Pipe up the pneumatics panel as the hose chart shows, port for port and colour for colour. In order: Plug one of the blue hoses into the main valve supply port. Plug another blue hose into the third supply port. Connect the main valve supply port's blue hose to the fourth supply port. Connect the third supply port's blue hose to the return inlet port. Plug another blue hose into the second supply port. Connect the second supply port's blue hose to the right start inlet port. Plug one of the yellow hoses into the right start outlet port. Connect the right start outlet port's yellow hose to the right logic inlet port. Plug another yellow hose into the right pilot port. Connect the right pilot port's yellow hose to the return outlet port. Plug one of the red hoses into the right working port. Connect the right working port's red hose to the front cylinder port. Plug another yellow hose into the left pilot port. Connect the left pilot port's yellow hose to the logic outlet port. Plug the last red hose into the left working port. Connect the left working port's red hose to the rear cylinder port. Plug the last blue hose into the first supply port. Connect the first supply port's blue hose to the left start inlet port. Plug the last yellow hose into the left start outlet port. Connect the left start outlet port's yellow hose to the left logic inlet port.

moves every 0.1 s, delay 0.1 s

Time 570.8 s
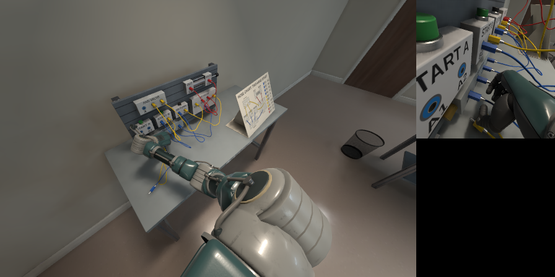C549 R432657379475589538572491569013t517527606i517567608m506544574r490541566l479539560e498623303 E449548

R505486493
R507479490
R509477490
R506485493
hold
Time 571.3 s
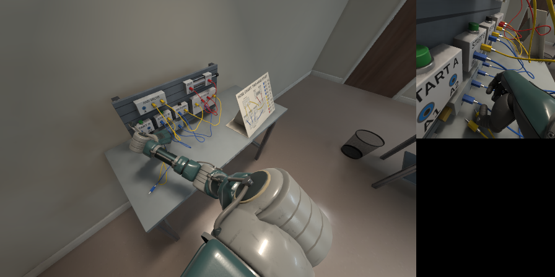C549 R435649376475589538572491569013t517527606i517567608m506544574r490541566l479539560e502625303 E449548

R500499498
hold
hold
R500499499
hold
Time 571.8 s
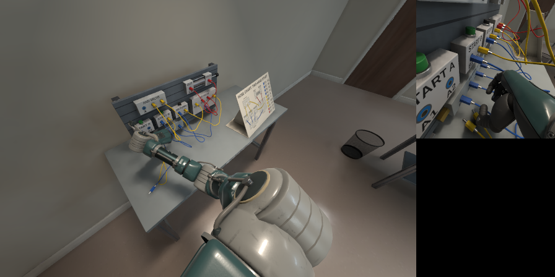C549 R435649375475589538572491569013t517527606i517567608m506544574r490541566l479539560e502625303 E449548

hold
hold
R510495488500495500500
R519493476500490501500e535512496
R519495471499483501500e544512496
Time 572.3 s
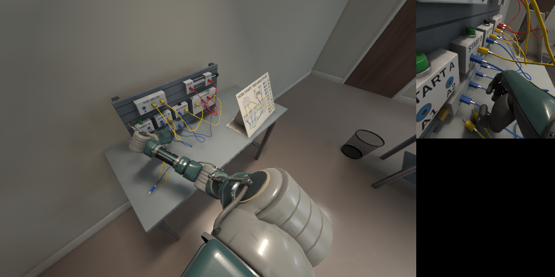C549 R436648374474589537570491571013t517527606i517567608m506544574r490541566l479539560e505626302 E449548

R510499472499477500500e543508497
R501503472499472500500e543504498
R497505470499468500500e545499501
R496505468498464500500e547494505
R495504467498462501500e546489509
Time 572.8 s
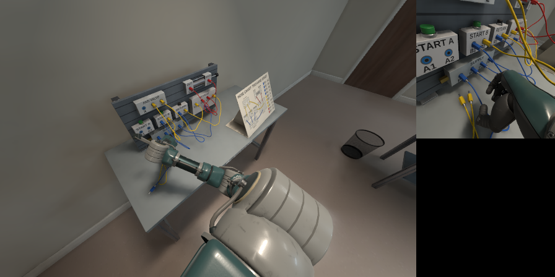C549 R440649357460590518528493596013t517527606i517567608m506544574r490541566l479539560e532629302 E449548

R495503467498461501500e543484514
R494503467498461500500e538479518
R494503466498461500500e531474522
R494504466498461500500
R494507468499462500500
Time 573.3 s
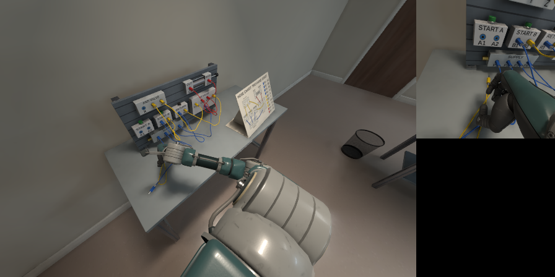C549 R437651340459590488465497594013t517527606i517567608m506544574r490541566l479539560e547620309 E449548

R494509470499464500500
R495513473499468499500
R496516478499473499500
R497520485499479500500
R498521492499485500500
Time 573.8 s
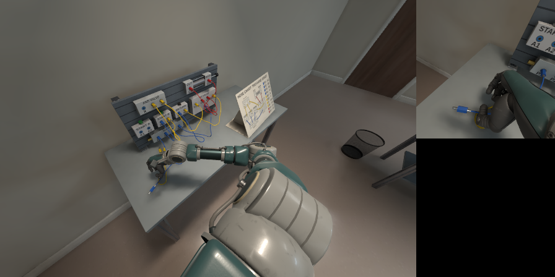C549 R435658323477591464416499554013t517527606i517567608m506544574r490541566l479539560e549609320 E449548

R499514497499492500500
R499505498
hold
hold
R495508489
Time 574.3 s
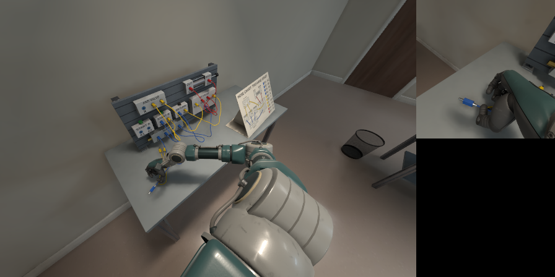C549 R435663322481590461410500545013t517527606i517567608m506544574r490541566l479539560e547609321 E449548

R490516479
R490521477500501499500
R493522483
R497521490
R499516496
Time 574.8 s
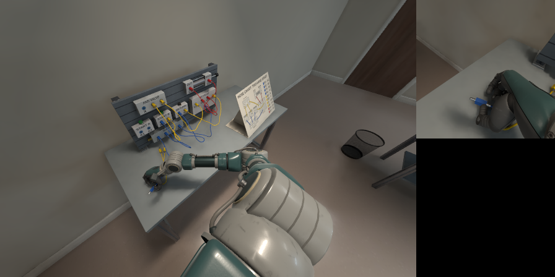C549 R431673314481590461411501545013t517527606i517567608m506544574r490541566l479539560e543616315 E449548

R500508500
R500503499
hold
hold
Rt499504500i500496500
hold
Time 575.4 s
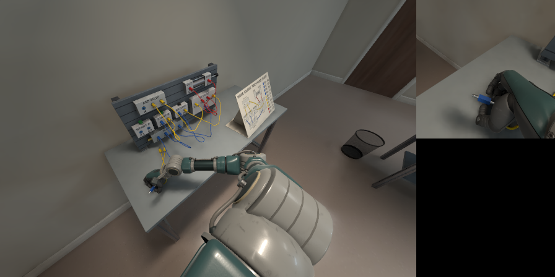C549 R431675314481590461411500545013t518527606i517567607m506544574r490541566l479539560e543617315 E449548

Rt500504500
Ri501496501
Rt499502501i500496501
Rt499502501i500496501
Rt499503500i500495500
